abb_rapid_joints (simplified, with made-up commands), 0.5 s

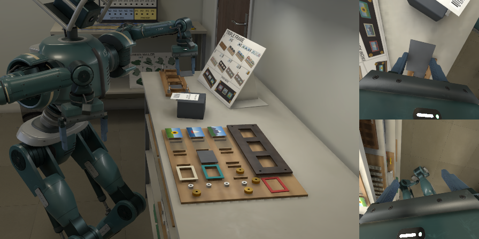R joints 117 72 -99 131 -73 97 -95, 320 -272 939, 0 0 -100, -44 -90 0, 110. L joints 89 126 -72 122 -80 99 -53, 191 523 933, 9 0 -100, -78 -62 -7, 56. Torso joints 280. Base. Camera 1156 -1135 1513, -47 79 -39, 85 52 3
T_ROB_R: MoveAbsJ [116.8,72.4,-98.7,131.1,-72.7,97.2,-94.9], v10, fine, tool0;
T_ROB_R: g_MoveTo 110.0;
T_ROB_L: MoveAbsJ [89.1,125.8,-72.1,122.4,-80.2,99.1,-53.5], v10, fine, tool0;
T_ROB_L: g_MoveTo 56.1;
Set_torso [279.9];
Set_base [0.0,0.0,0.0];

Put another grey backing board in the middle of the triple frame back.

T_ROB_R: MoveAbsJ [116.8,72.3,-98.7,131.1,-72.6,97.3,-94.8], v10, fine, tool0;
T_ROB_L: MoveAbsJ [88.6,137.5,-73.8,107.1,-81.7,98.6,-80.4], v300, fine, tool0;
T_ROB_L: g_MoveTo 47.1;
Set_base [-0.3,0.0,0.0];
